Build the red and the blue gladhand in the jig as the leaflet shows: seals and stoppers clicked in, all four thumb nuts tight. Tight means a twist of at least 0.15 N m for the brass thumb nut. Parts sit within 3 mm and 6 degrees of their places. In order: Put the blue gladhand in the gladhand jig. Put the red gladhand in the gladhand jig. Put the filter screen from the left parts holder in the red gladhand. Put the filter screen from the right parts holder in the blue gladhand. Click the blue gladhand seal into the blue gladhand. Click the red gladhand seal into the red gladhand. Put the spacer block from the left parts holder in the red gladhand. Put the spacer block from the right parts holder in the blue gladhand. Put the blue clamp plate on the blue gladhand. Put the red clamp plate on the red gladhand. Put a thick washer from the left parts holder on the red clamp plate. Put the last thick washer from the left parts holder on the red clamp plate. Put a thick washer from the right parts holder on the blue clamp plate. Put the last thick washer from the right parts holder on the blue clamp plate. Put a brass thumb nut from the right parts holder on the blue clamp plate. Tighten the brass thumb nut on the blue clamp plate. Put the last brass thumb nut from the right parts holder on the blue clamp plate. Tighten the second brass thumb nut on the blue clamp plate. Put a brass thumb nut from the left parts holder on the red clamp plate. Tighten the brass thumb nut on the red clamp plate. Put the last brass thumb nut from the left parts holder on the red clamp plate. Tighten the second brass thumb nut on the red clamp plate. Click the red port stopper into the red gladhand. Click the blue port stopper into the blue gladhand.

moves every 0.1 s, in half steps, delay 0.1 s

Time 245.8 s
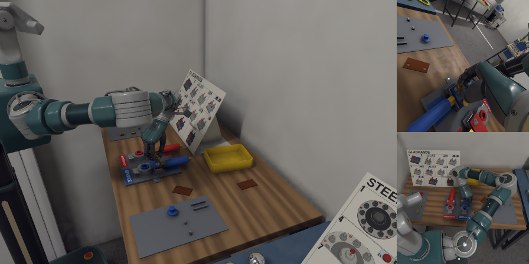C526 R460637476500600500438499421012t515533624i524559625m506560625r490543556l478542550e454566425

hold
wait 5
R496500502
R496506502503500501500
R498510501503500503500
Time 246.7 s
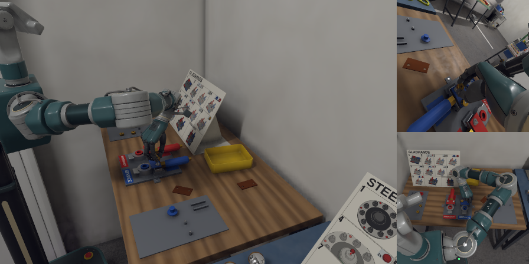C526 R460637476500600500438500422012t515533624i524559625m506560625r490543556l478542550e454566425

R498512501503500503500
R499510503503500503500
R497510503
R496508502
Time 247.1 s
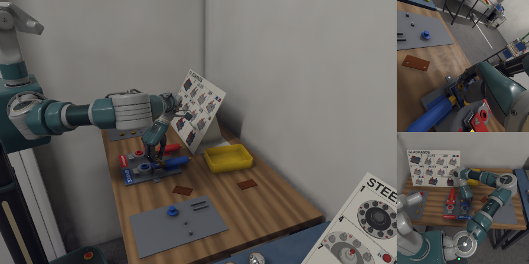C526 R460639476498600502438500422012t515533624i524559625m506560625r490543556l478542550e454567424

R496508500
R497508499
R498506501
hold
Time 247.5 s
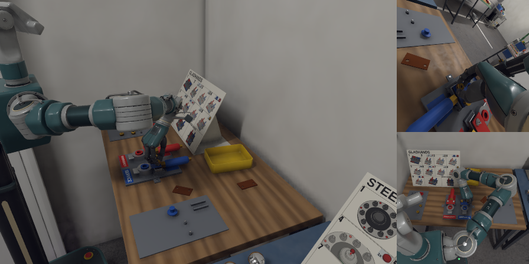C526 R460641476498600502438500422011t516533624i524559625m506560625r490543556l478542550e454568424

R498504501
hold
R498498501
hold
hold
R496500502
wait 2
R498500501499524498500
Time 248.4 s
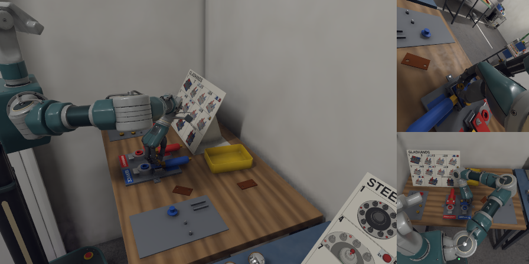C526 R460641476497600502438500422011t516533624i524559625m506560625r490543556l478542550e454568424

R497500499499550498500
R497500499502580499500i498490497e490508465
R498500496502598499500
R498500496502608499500
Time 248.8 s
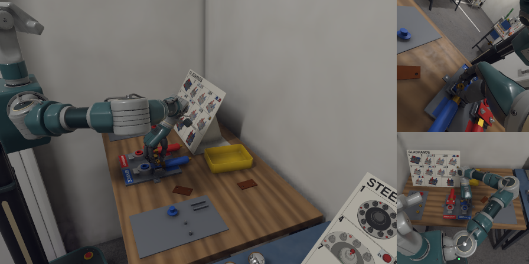C526 R460641476499600503413500451011t515533624i525559625m506560625r490543556l478542550e453570421

R498500496502612499500e468516422
R498500496502612499500
R497500497501612497500
R497500497501612497500
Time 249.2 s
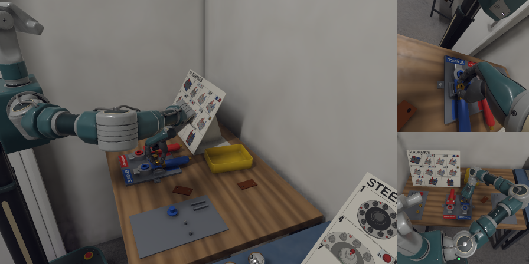C526 R460641475501600503403501525011t514533624i525558625m506560625r490543556l478542550e448572406

R497500499502612499500e437518412
R497500499502612499500
R496500500501610497500
R496502500501606497500
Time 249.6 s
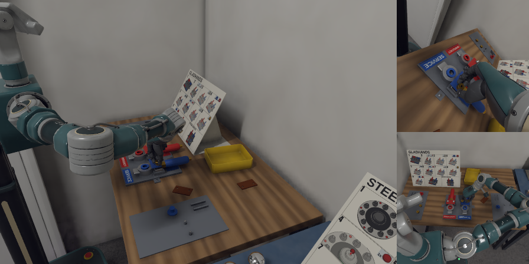C526 R460641475502600501448501586011t514533624i525558626m506560625r490543556l478542550e436576390

R496502502501602497500
R496502502501596497500
R496502502501590497500
R496502502499586498500
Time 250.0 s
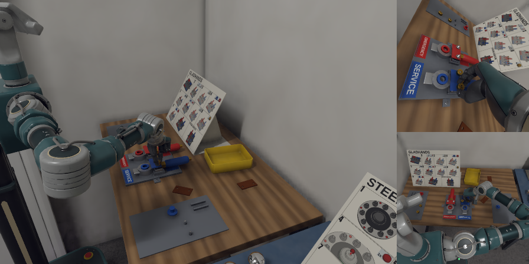C526 R460641475503600499514501599011t514533624i525558626m506560625r490543556l478542550e425582379

R496502502499586498500
R497502503499586498500
R497504503499588498500t504514496i497491497
R497504503499592498500
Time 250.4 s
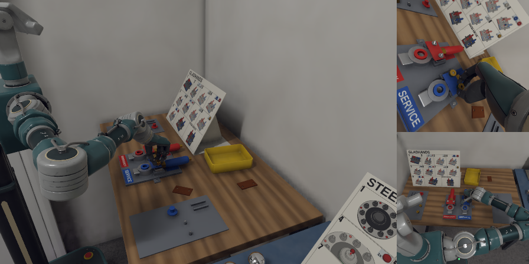C526 R459641476501600497573501569011t514533624i524558625m506560625r490543556l478542550e426582380

R497504503499598498500
R497504503499604498500
R497504503499610498500
R497502503498612501500e581472614
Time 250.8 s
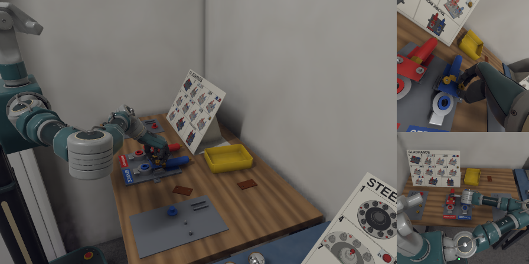C526 R460641476500600498599501515011t515533624i524558626m505560625r490543556l478542550e436579389

R497502503498612501500
R497502503497612499500e556486606
R497502503497612499500e542482595
R496502502498612501500e528460584
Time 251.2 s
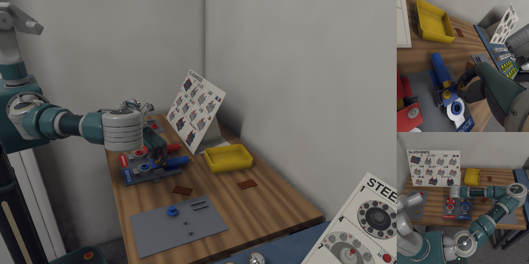C526 R460641476498600499581501442011t515533624i524558626m505560625r490543556l478542550e450574411

R496500502498600501500e517458565
R496500502498562501500
hold
hold
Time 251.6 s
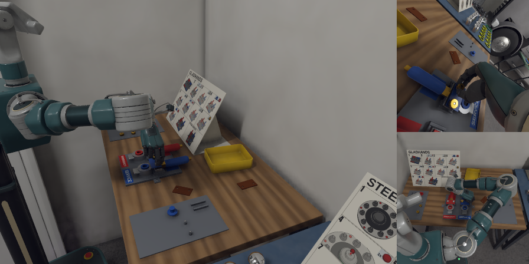C526 R460641476497600500537501407011t515533624i524559626m505560625r490543556l478542550e454568424

R496500502498494501500t504513496i498491497m500494498
R496502502498484501500t502506499i499496499m500497499
R496502502498448501500t499500500i500501500m500501500
R496502502500410500500t499499500e484494455
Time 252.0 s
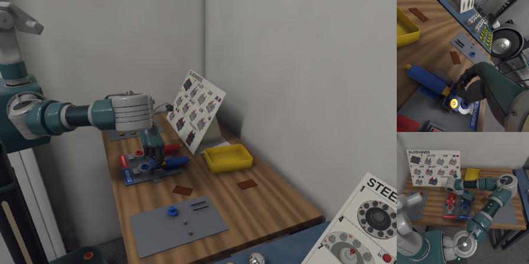C526 R460641476497600499544501410012t516533624i524559626m505560625r490543556l478542550e454568424

R496502500500386500500t500498500i500501500m500502500
R496502500500380500500t500498500i500502500m500502500
R496502500500380500500t500496500i500504500m500504500
R496500500500382500500
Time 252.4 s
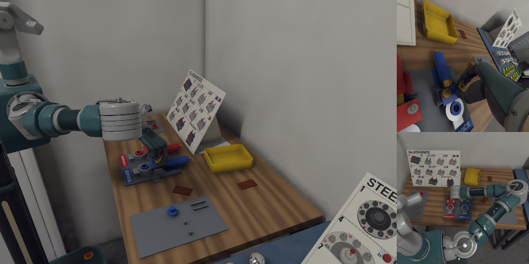C526 R460642476498600498594502465018t515530625i524562626m505563625r490543556l478542550e449568411

R495498498499386498500m500501500
R497498499499390498500t500500499i500503500m501500500r500498504l500498504
R497498499502396499500m501500500l500499503
R500498500503402501500t500501500i500501499r500498507l501498505
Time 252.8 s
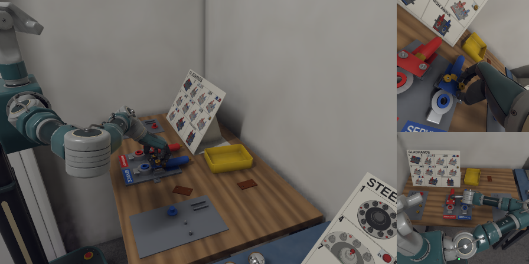C526 R459642476500600497591501541023t515528624i524565626m506565625r490542558l478541552e435577388

R497498499501408502500
R498498501501412502500r500500504l500500502
R500498500503414501500r500500502l500500502
R500498500503416501500r500500502
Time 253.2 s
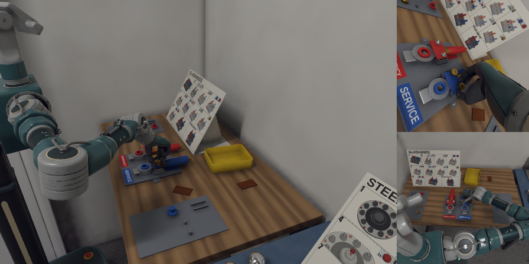C526 R459642476501600497550502587022t515528624i524566625m506565625r490540564l478540556e425583378

R499498498503414501500r500500502l500500502
R498498501501412502500l500500502
R500498500501406502500
R498498501498396501500
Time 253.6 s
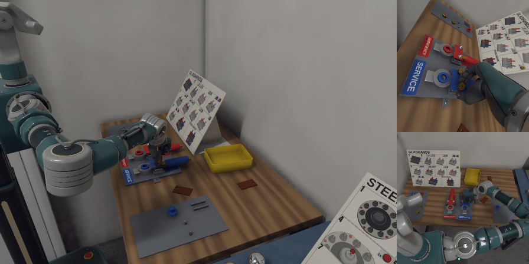C526 R460642475501600499493501600022t515528624i524566625m506565625r490540566l478540559e427582380

R497498499498388501500
R498498501499382503500e570470580
R498498501499382503500
R496498502499382503500
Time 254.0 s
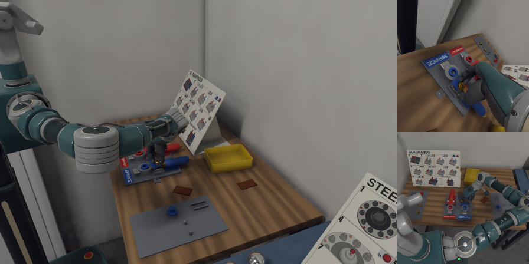C526 R460641475501600501419500559022t515528624i524566625m506565625r490540566l478540559e442575397

R495500503498382501500e553480592
R496500502498380501500
R496498502497380499500e539480590
R496500502496380500500e531480581
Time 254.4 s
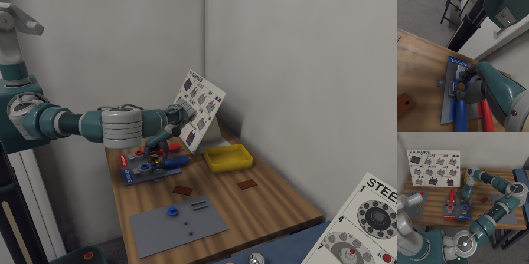C526 R460642476500600502400500492022t515528624i524566625m506565625r490540566l478540559e450573410

R496500502495382498500e522478571
R496502502497382497500
R496500502497410499500e508488536
R498498501497452499500
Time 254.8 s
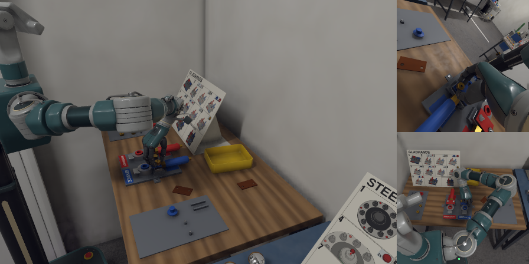C526 R459642476500600501437500422022t515528624i524566625m506565625r490540566l478540559e454569424

hold
R497500499
hold
Rt500503500i500498500m500497500
R498498501500504500500t500505500i500496500m500495500
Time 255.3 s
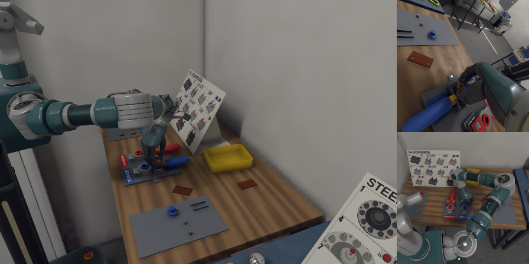C526 R459642476500600500446500416022t515528624i524566625m506565625r490540566l478540559e455568427

Rm500495500
R497500499500506500500t500499500i500496500
R496500500500506500500t501507498i499498499m500497498
R498500501500512500500t502520493i499493497m500492496r500500497l501500498
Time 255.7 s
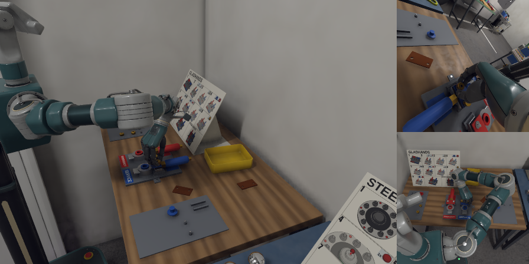C526 R459642476500600500444499417016t515530625i524562625m506561625r490540566l478540559e455568426

R498498501499524498500t504532486i498488495m499487493
R497498499501560497500t503523491i498491497m499491496r500500497l501500497
R498498496502594499500t502521492i498490497r500500497e489510457
R498498496502614499500l500500498
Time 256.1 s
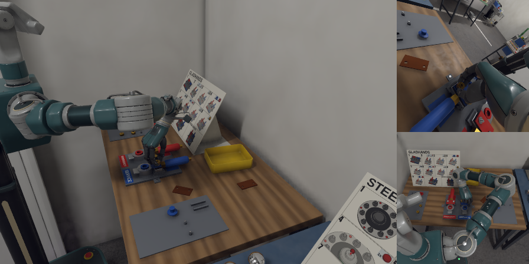C526 R460642476500600499429500430011t515535623i524562625m505559624r490540563l479540557e454569424

R498498496500616500500t503524490i498488496m500490496r500500497l500500498e477512431
R497498497502616499500t505526489i498487495m500489495r500500497l500501498
R497498497502616499500t506528488m500488495l500501498e460512413
R497498497501616497500t506527489r500501497l500501498
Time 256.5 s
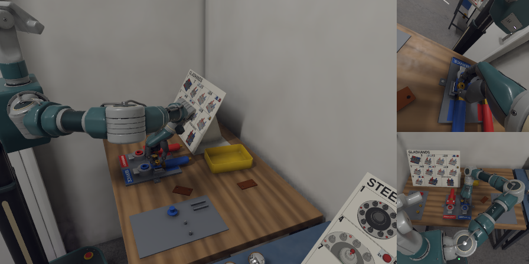C526 R460642476500600499400500501011t513535623i524561624m505559624r490540560l479540554e450572412

R495496498501616497500t506525489i497489496m501489495l500501498
R495498498501616497500t506524490m501490495l500501498
R495498498502616499500t505522491i498490496r499501499
R496498500502612499500t505520492i498490497m500491496
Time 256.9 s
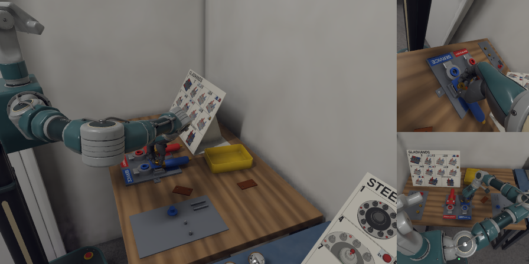C526 R460642475500600499438501579011t514535624i524561625m506559624r491541557l478542551e436577389

R494498501501608497500t504519493i498490497r499501499
R495498503501600497500m499491496r500501499
R493500503501592497500t504518493m499492496
R493500503501586497500i498491497m500492497
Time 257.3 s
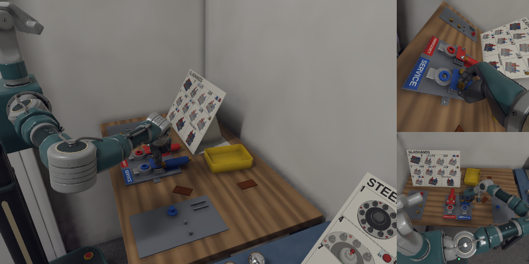C526 R460642475499600499498501600011t514535624i524561625m506560624r490542556l478542551e427581380

R495500504501584497500
R495500504501584497500t504520492i498490496
R495500504499586498500
R495500504499588498500
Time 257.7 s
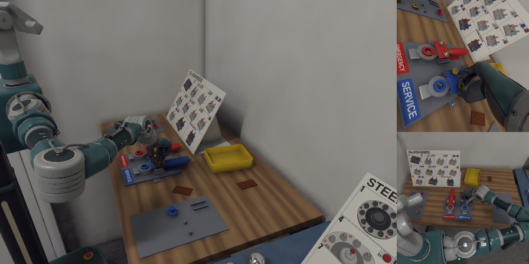C526 R460642475499600500554501584011t515534624i524561625m506559624r490543556l478542551e423583377

R495500504499592498500t504521492i497489496m499491496
R498500505499600498500t505522491
R498500505499610498500i498488496m499490496e588472590
R498500505498616496500t505524491i498488496
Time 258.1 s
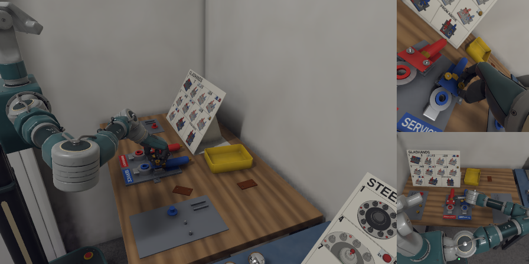C526 R459642475498600500594501535011t515534624i523561624m506559624r490543556l478542551e432581385

R498500505498616496500t504524490m500491496e586466625
R500500504497616497500
R500498504497616499500t504523491m500492496e554484607
R499498503497616499500e539480594
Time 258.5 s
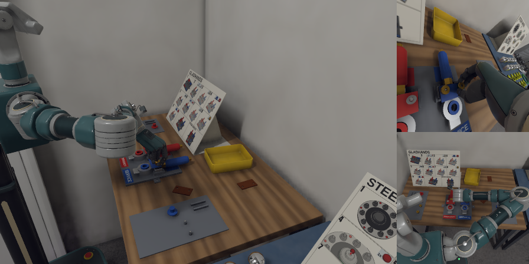C526 R459642476500600501591501458011t515535624i524561625m505558624r490543556l478542551e448575407

R497498503499612498500t504521491i498489496e524454581
R496498502499578498500e512458554
hold
R497498499
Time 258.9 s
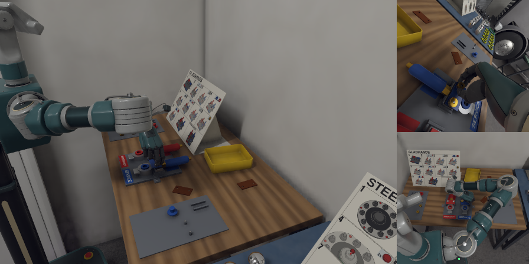C526 R459642476500600500541500409010t515535623i524562625m505559624r490543556l478542551e454569423

R497498499498500501500t503516495i498490497m501494498r500501500
hold
hold
R498498501500496500500t501510497i499494498m500496498
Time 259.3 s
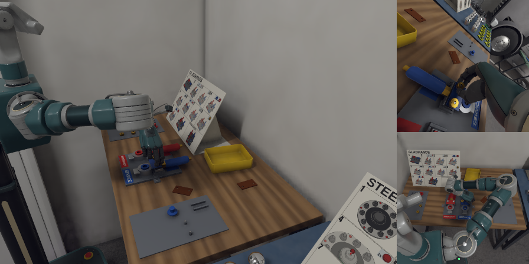C526 R459642476500600500538500407011t515534624i524562625m506559625r490543556l478542551e454568424

R498498501500484500500t500501500i500499500m499499500
R498498501500448500500t500499500i500501500m499501500r500499500
R498500501500410500500i500502500m500502500e482494451
R497500499500388500500t500498499i500502499m500502499
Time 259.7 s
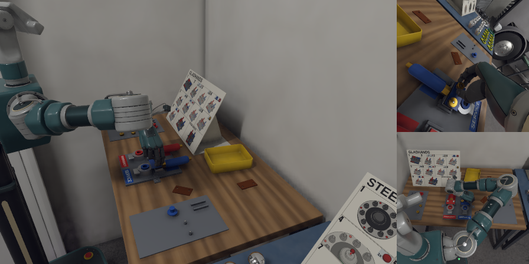C526 R459642476499600500558500418014t515533624i524563625m505560625r490543556l478542551e452568419

R497500499500384500500i500502500m500503500
R498500501500382500500t500498499
R498500501500382500500t500499500i500499500
R496500500500386500500
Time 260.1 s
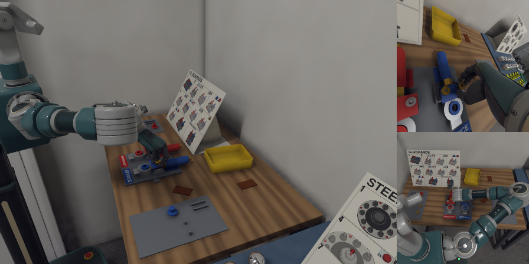C526 R459642476499600500597501475019t515531623i524565625m505563625r490542556l478542551e446570404

R495498498500390500500t500499501m501501500r500500502l500499501
R497498499500398500500t500499500
R498498501500404500500t500499500l500500501
R498500501501410502500
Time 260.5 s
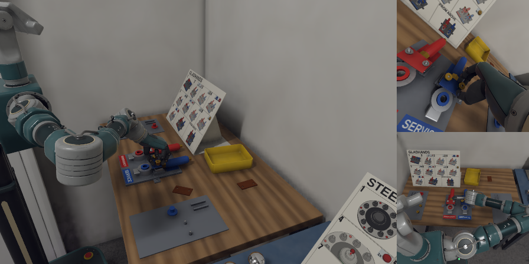C526 R459642475500600499587501549020t515530624i524564625m506564625r490542557l478541552e430580383

R500500500501412502500
R499500498501414502500
R500498500503416501500
R498496501503414501500i500501500r500499502l500500501
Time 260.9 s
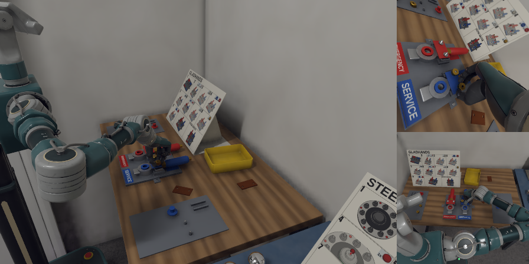C526 R459642475500600499543501590020t515529624i524564625m506564625r490542558l478541552e423583377

R498496501501412502500m500501500r500500503l500500503
R497498499500404500500t500499501i500501501r499501504l501498505
R497498499500396500500r499500503l501499503
R498498501500388500500r500500502l500500502
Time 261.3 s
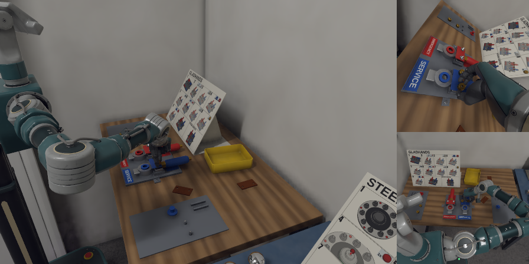C526 R460642475500600499484501599021t515529624i524565625m506565625r490542561l478541555e429581382

R498498501498384501500r500500502l500500502e571466582
R498498501498382501500i500501500r500500502
R498498501498380501500
R495500503498380501500r500499501
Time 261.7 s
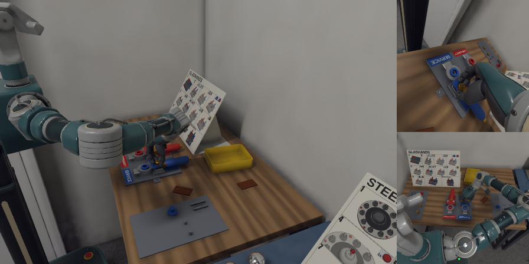C526 R460642475501600500419500559022t515528625i524565626m506565625r490542564l478540558e442575397

R495500503496380502500l501499501e548482595
R496500502496382500500r500499501
R496500502497382499500e530474583
R496500502497382499500r500499501
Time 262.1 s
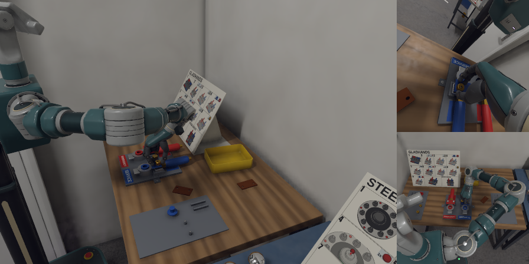C526 R460642476500600501402500482023t515528625i524566626m506565625r490541565l479539559e451572415

R496498502497380499500e514482555
R496498502497408499500
R497498499497454499500
R499500498497488499500
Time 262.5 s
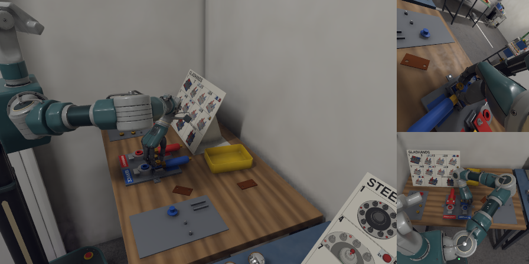C526 R459642476499600501442500419023t515528625i524566626m506565625r490540566l479539559e454568426

hold
hold
R496498502499502498500t500504500i500496500m500498501
R496498502500504500500t500506500i500494500m500496501
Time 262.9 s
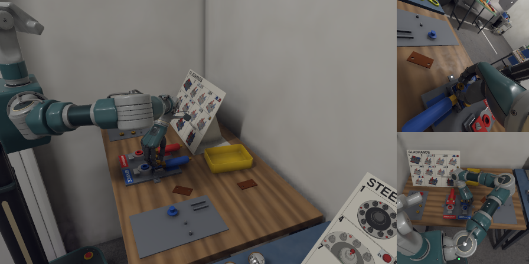C526 R459642476500600500446499416023t515528625i524566626m506565625r490540566l479539559e455568426

R496498502502506499500m500495500
R497500499500506500500t500504499i499498499m500499499
R497500499500510500500t501514495i498494497m500496497r500500498l500500498
R497500499500522500500t502523491i498490496m500492496r500500497e499498498
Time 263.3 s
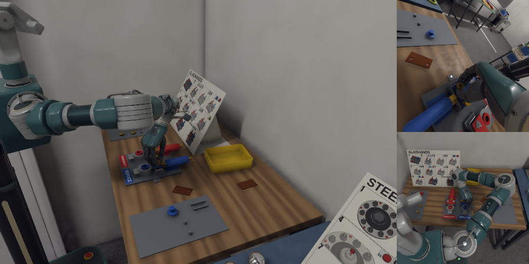C526 R459642476500600500443500418016t515531625i524562626m506561625r490540566l479539559e454568426

R497498499502556499500t503526490i498488496m500490496r500500497l501500497
R497498497501592497500t504528487i498485494m499488494r500500497
R498498496500612500500t505528487i497484494r500500497l501501497e484518441
R498498496500616500500t506529487i497484494m499487494r500500497
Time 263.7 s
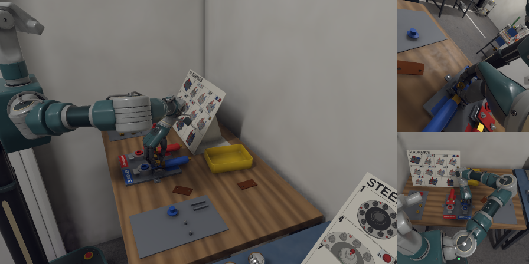C526 R460642476500600500418500442011t514534624i524561625m506560624r490540563l479539556e454570422

R497496497502616499500i497485495m500488495r500500497l500500498e468508422
R497496497501616497500t507527488m501489495r500501497l500500498
R497498497501616497500t507525490i497487496m501490496l500500498
R497498497502618499500t507522492i497489496m500492496r500501498l500501498
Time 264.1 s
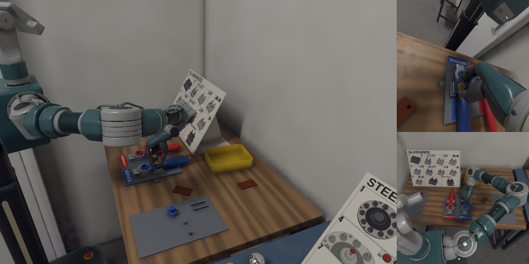C526 R460642476500600499402500518010t513535623i524560625m505559624r490540559l479539554e448572408

R497498497502618499500t507519494i498491497m500493497r500501498e434520405
R495498498502616499500t506515495i498492497m500494498l500501499
R496498500501612497500t506512496i498493497m500495498r500501499l500501499
R494500501501608497500t505509497i498494498m500496498r500501499
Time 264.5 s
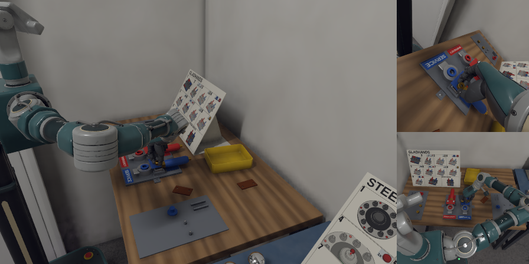C526 R460642475499600499453500589011t514535624i524561625m506560624r490542557l478541551e433578386

R495500503501600497500t505510497i498492498m500495498
R495500503501590497500t504515495i498489497m500493497
R495500503501584497500t504521492i498487495m500491496
R495500504501584497500
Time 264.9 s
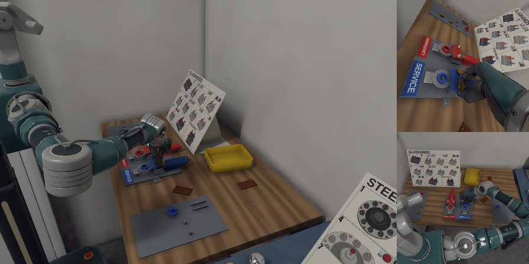C526 R460642475499600499511501599012t515534624i524561626m506560624r490542556l478541551e425582379

R495502504499584498500t504520493i498489496m500493497r499501500
R495500504499584498500t505519493
R495500504501588497500
R495500504501592497500
